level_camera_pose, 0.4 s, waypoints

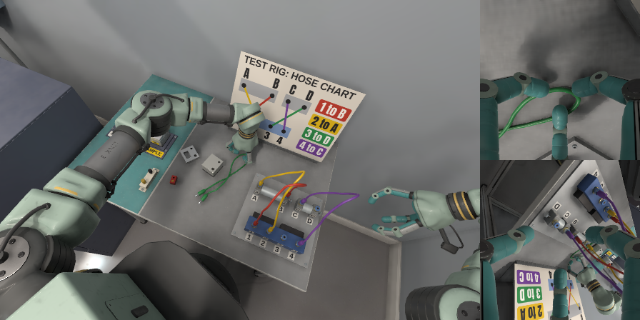R 430 556 142, -52 85 7, -85 -52 11, 65, tips 0 -41 147, 35 20 146, -34 20 146. L 77 757 428, 0 100 0, 63 0 77, 28, tips 0 23 132, 19 -11 132, -19 -11 132. Base. Camera 765, 8 88 47, 100 -9 0
R608639285448585507415448511065t500500500i500500500m500500500 L519689357500600500563500577028t500500500i500500500m500500500 B500500500

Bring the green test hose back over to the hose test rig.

Ri500499500 L519691357500600500563500577026t500498499m501501500
